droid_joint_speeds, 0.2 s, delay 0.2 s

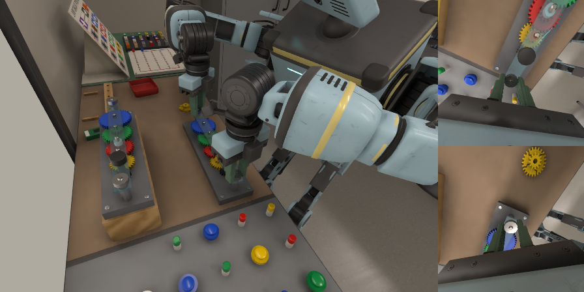R joints 137 49 -93 122 103 -92 142, 429 -203 76, 0 0 -100, -94 -34 0, 26. L joints 133 22 -91 94 -80 92 -20, 512 65 77, 0 0 -100, -100 5 0, 25. Torso joints 336. Base. Camera 771 291 458, -50 -56 -66, -77 63 5

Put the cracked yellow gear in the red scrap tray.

[0.00, 0.00, 0.00, 0.00, 0.01, 0.00, 0.00, 0.67, 0.00, 0.00, 0.00, 0.00, 0.00, 0.00, 0.00, 0.66, 0.000, 0.000, 0.000, 0.00]
